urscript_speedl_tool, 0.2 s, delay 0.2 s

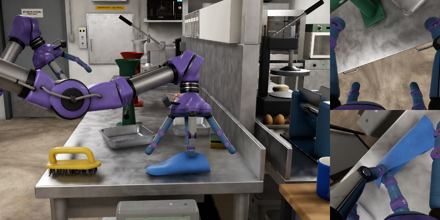R 78 362 1017, 1 94 -33, -5 33 94, 0, tips 0 -8 181, 128 0 172, 0 7 182, -128 0 172. L -411 217 1444, 49 86 16, 39 -5 -92, 195, tips 0 110 179, 110 0 179, 0 -110 179, -110 0 179. Camera 1308, 0 22 98, 100 0 0

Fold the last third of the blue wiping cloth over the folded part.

speedl(in_tool([0.002, 0.014, -0.001, 0.08, 0.02, -0.01]), a=5) # right
rq_move(255) # right
set_thumb([0.000, 0.000, 0.000]) # right
set_index([0.000, 0.000, 0.000]) # right
set_middle([0.000, 0.000, 0.000]) # right
set_ring([0.000, 0.000, 0.000]) # right
speedl(in_tool([0.000, 0.000, 0.000, 0.00, 0.00, 0.00]), a=5) # left
rq_move(0) # left
set_thumb([0.000, 0.000, 0.000]) # left
set_index([0.000, 0.000, 0.000]) # left
set_middle([0.000, 0.000, 0.000]) # left
set_ring([0.000, 0.000, 0.000]) # left
